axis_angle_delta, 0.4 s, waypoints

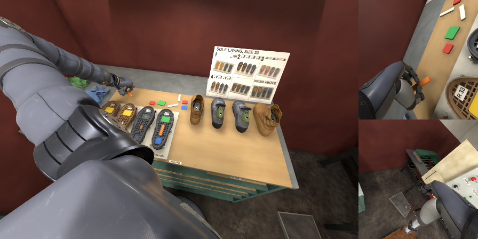R 422 -421 364, 0 0 -100, 91 -42 0, 96, tips 15 -12 123, 21 106 124, 4 106 125, -13 107 122, -28 104 102. L 321 712 84, -4 28 -96, -99 -11 1, 3, tips 18 -33 107, 18 -57 108, 7 -45 64, -10 -43 57, -22 -42 52. Base. Head 45 53. Camera 103 53 643, 42 42 -80, 70 -71 0

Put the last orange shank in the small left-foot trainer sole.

right position: 0.0 0.0 0.0; thumb: 0.0 0.0 0.0
left position: -3.2 -9.5 0.0; rotation: -0.02 0.01 -1.00 25.2; gripper: 0.0; thumb: 0.1 -0.9 -0.5; index: 0.2 0.9 -0.5; middle: 0.0 0.0 0.0; ring: 0.0 0.0 -0.1; little: 0.0 0.0 -0.1
base: 0.0 0.0 0.0
